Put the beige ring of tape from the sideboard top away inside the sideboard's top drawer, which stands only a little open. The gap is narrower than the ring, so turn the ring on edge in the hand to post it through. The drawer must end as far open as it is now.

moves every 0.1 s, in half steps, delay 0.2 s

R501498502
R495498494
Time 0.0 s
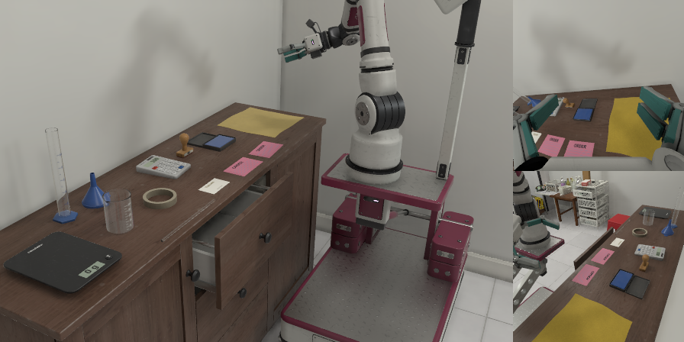C526 R523619728406534510522533592120e577542656

R487498482
R468500461500500497500
R447506437502498496500
R434508419502496493500
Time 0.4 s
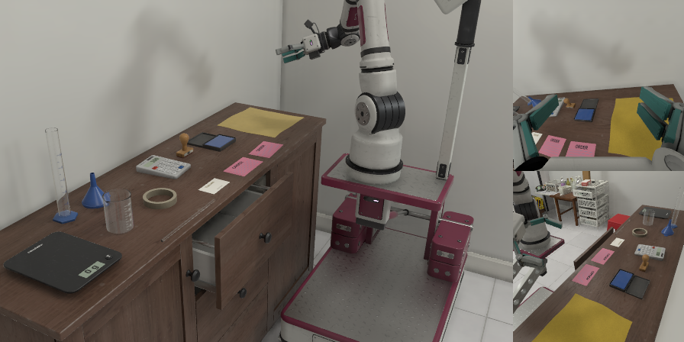C526 R521620725407534510522533592120e577541655

R431510409503496488500
R433512405505496486500
R434516399505494486500
R436518398503494488500
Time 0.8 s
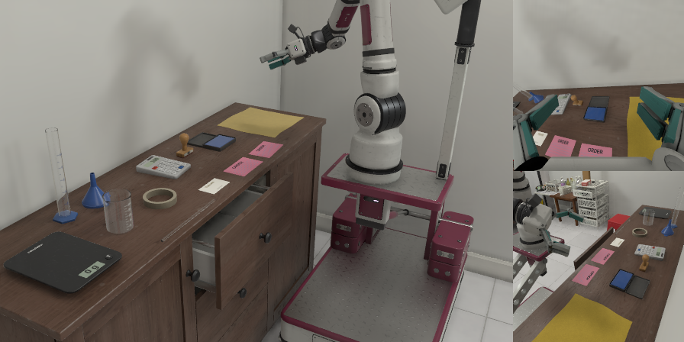C526 R507622707409540509521529593120e578538643

R433516395503494488500
R437518397505494486500
R440524397505494486500
R443528401504494489500
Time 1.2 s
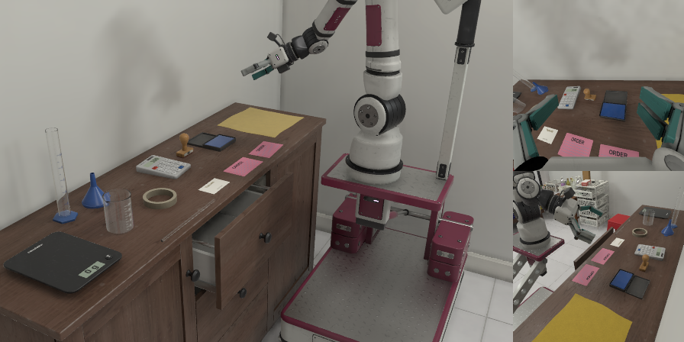C526 R492627684413549506520524595120e581536632

R441532399504494489500
R443532398505496486500
R444532397505496486500
R446532395503494488500
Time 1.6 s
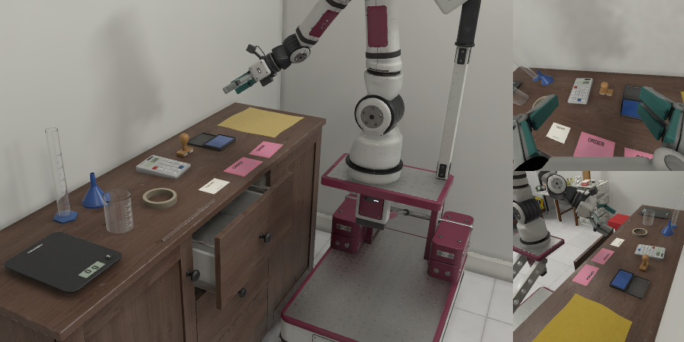C526 R479634662418556505518519597120e580536628

R449530399503494488500
R461524415503494490500
R476514445502496493500
R487508470
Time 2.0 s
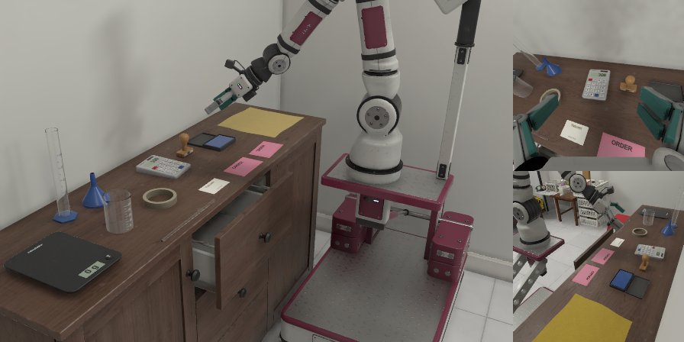C526 R468641640423564504516514598120e572537627

R490506477500500497500
R489506476500498497500
R488506474500498497500
R489506476500500497500
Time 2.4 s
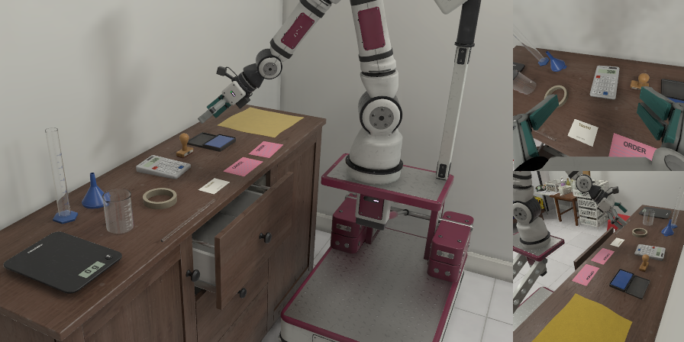C526 R464644632426567504515512598120e567538625

R489506476502498496500
R486508468502498496500
R478516451502498493500
R472524433503496490500
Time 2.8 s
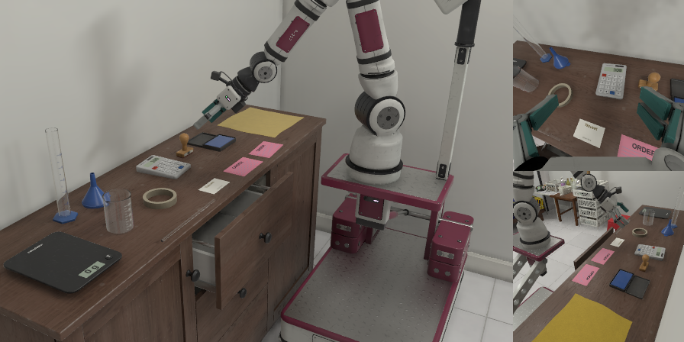C526 R462646627427568503514511598120e564539619

R468530424504496489500
R463538411505494486500
R459546399505492484500
R458550401507492480500
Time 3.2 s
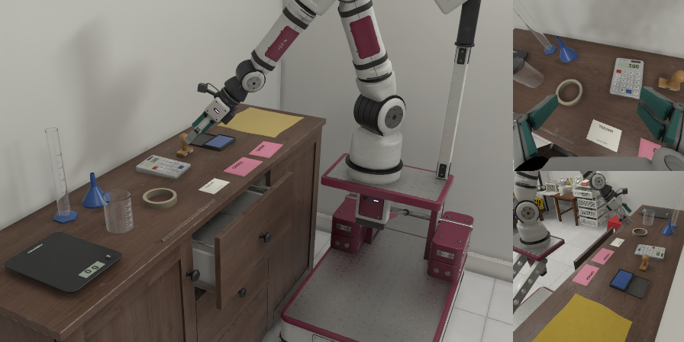C526 R456651614432573503513508599120e556542608

R463550411507492480500e434538482
R469548433505492484500e433534511
R471544452505494486500e436534518
R480532473
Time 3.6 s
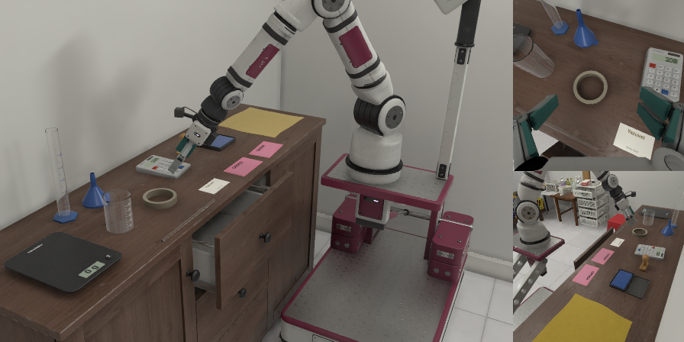C526 R447663592444583504507500600120e543550597

R490516490
hold
hold
hold
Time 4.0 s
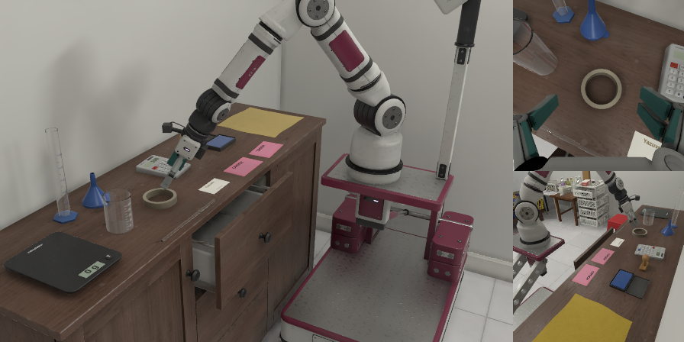C526 R442670586448585504505498600120e534556598

R501496502
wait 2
R502494503
R502492503
hold
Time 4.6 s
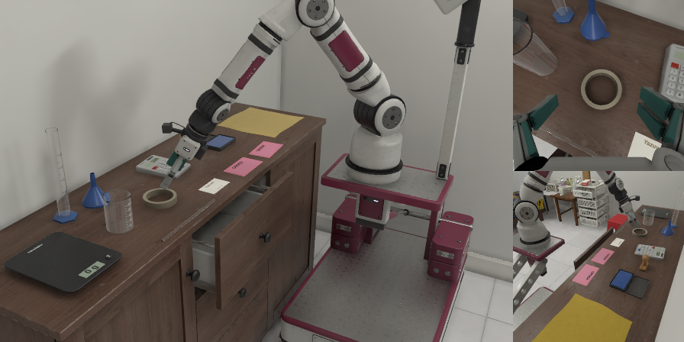C526 R442670586448585504505499600120e534556598

hold
R495508504
R489520506
R482538509
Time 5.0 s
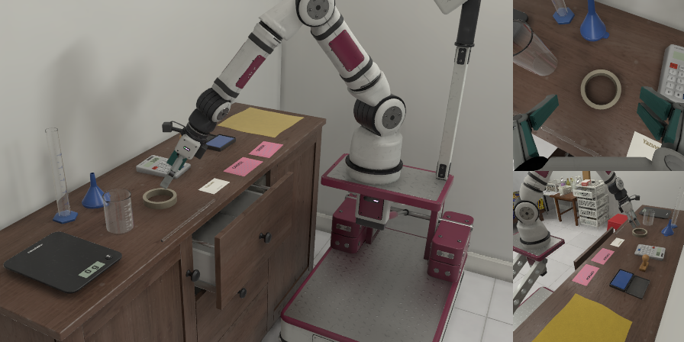C526 R442670586448585504505499600120e534556598

R477548510
R475548506500498500500
R478538504
R485524504500500500500
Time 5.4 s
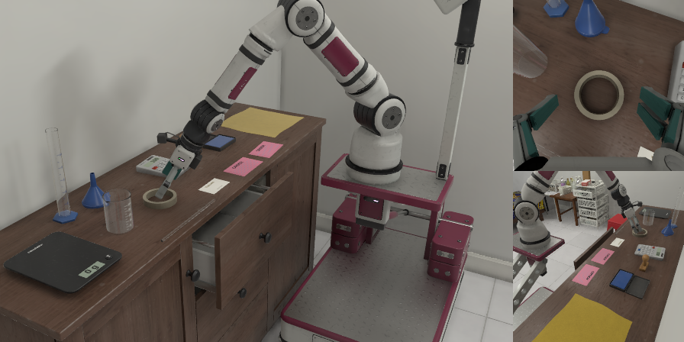C526 R438680588448585504505498600120e528561596

R492512503
hold
R501498502
hold
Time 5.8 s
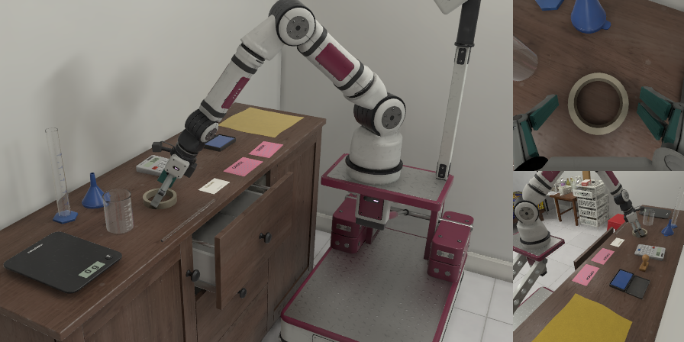C526 R434685588448585504505498600120e522567595

R501496502500500500461
hold
hold
hold
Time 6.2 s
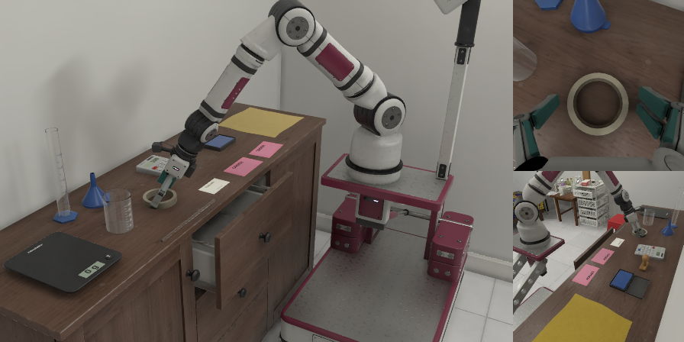C526 R434685588448585504505498600118e522567595

hold
hold
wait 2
R504484499
R510468497
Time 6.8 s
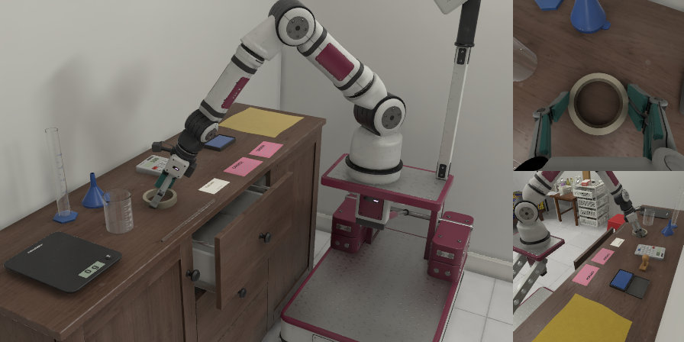C526 R434685588448585504505498600090e522567595

R526450501497502492500
R541444501495506484500
R551448501491510472500
R558462497489512463500e499484596
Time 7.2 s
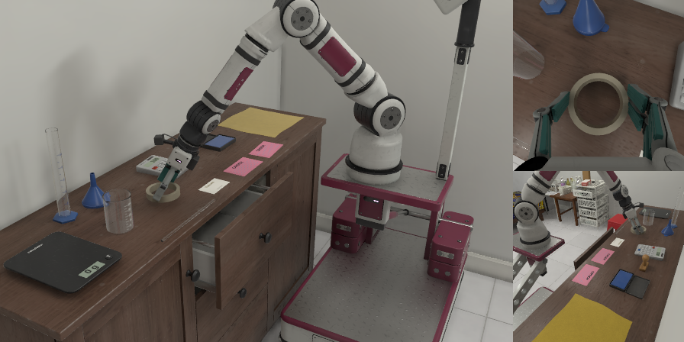C526 R438678588451587504506499600090e525563599

R565472496487512460500e493496593
R572478496486512458500e490504583
R575484496486514458500e487512572
R574492495487514457500e481520567
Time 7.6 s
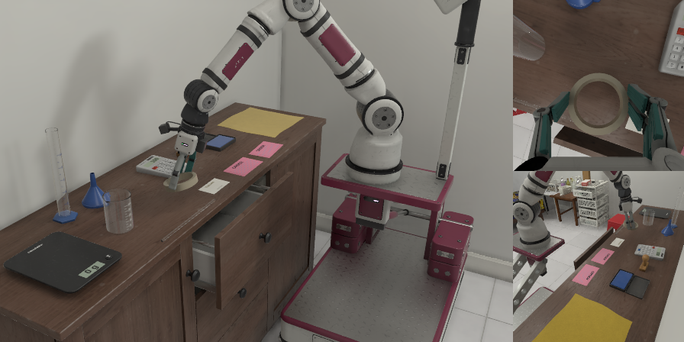C526 R451671587475597500515504599090e527558617

R575498496487512457500e477526565
R574502499486512458500e475532566
R573506497486514458500e471542567
R571510494487514457500e466552568
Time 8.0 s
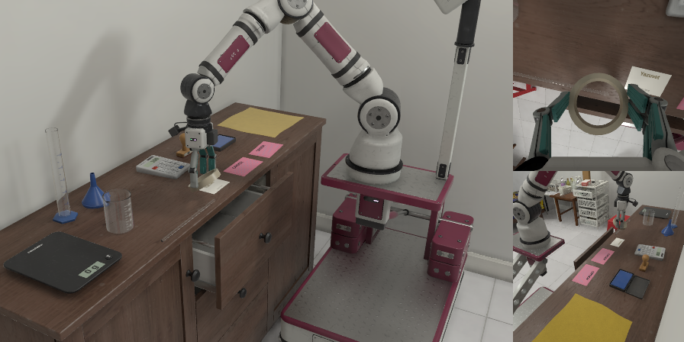C526 R466669586505600492526506596090e524561632

R566514495489514458500e463562568
R564518495487514457500e462572569
R558520497487512460500e464574562
R550522497489512466500e468572554
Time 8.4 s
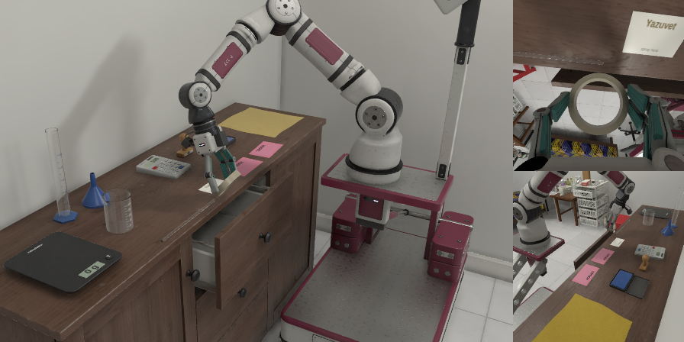C526 R480672585533593482538504592090e517570646

R537520499492508476500e479556541
R524516499496504488500e486538525
R513506500
hold
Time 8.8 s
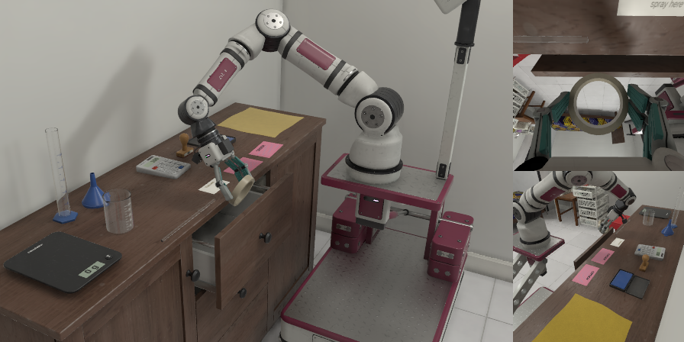C526 R489678585551582473545501589090e511584657

R501496502500500500500
hold
R500498500
R500504503e495512504
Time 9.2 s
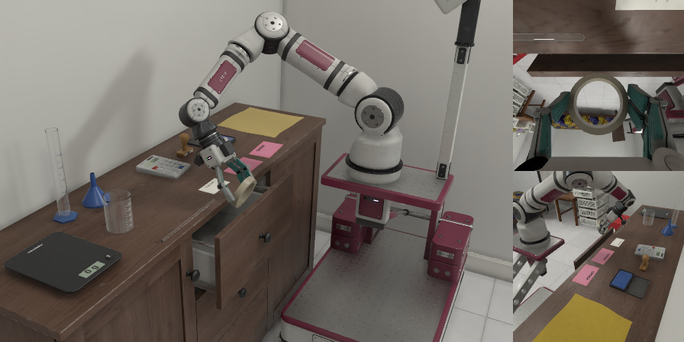C526 R489678585551582473545501589090e511586658

R496514505e491526512
R492522506e488538517
R489528506e484548519
R489528506e486552521
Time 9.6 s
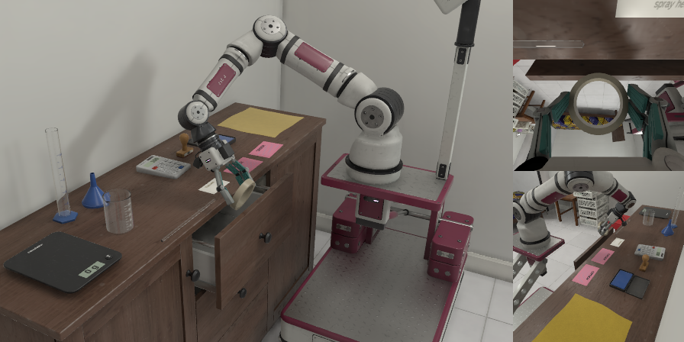C526 R488681586552581473545501589090e509589660

R492526506e488550521
R496516505e492538516
R498508504e496524511
hold
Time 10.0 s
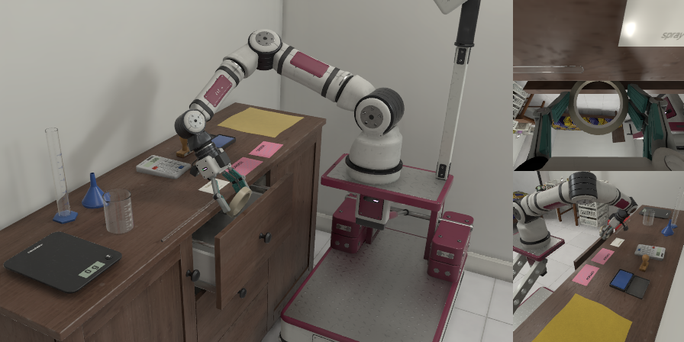C526 R486688587552581473545501589090e506600664

hold
R503496500
hold
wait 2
R503496500500500500530
